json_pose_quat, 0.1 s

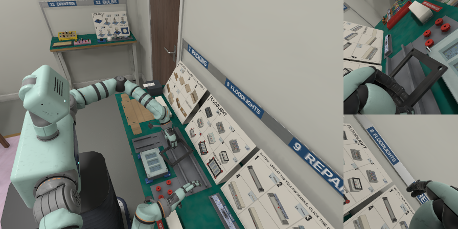R 496 -290 168, 76 0 -64, 64 17 75, 81, tips 13 -27 94, 18 105 94, 3 106 95. L 544 38 77, 1 -1 -100, -30 95 -1, 9, tips 13 -29 104, 18 -51 105, 3 -51 106. Base. Camera 268 -573 920, 30 68 -67, 93 -38 4
{"right": {"position": [0.496, -0.290, 0.168], "rotation": [0.323, 0.586, 0.692, 0.270], "gripper": 0.081, "thumb": [0.013, -0.027, 0.094], "index": [0.018, 0.105, 0.094], "middle": [0.003, 0.106, 0.095]}, "left": {"position": [0.544, 0.038, 0.077], "rotation": [0.007, -0.154, 0.988, -0.005], "gripper": 0.009, "thumb": [0.013, -0.029, 0.104], "index": [0.018, -0.051, 0.105], "middle": [0.003, -0.051, 0.106]}, "base": [0.000, 0.000, 0.000]}

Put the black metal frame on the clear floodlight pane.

{"right": {"middle": [0.003, 0.106, 0.096]}, "left": {"position": [0.523, 0.033, 0.077], "rotation": [0.006, -0.231, 0.973, -0.009], "gripper": 0.000, "thumb": [0.014, -0.046, 0.098], "index": [0.017, -0.039, 0.100], "middle": [0.004, -0.043, 0.102]}}
